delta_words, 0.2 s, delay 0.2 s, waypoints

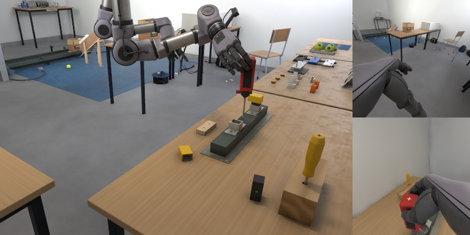R 233 214 871, 68 70 -21, -22 -8 -97, 36, tips 18 21 124, 23 72 126, 5 71 125, -13 71 122, -36 84 110. L 41 372 1595, 57 79 23, 41 -4 -91, 96, tips 15 12 123, 26 -105 124, 5 -106 125, -16 -106 122, -40 -102 103. Base. Camera 475, 1 43 90, 100 -2 0

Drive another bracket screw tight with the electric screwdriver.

R left 3 up 9 near 2 cw 1 close 14t503538486i498478494m500487496r500497499l500500500 L right 0 B500500500
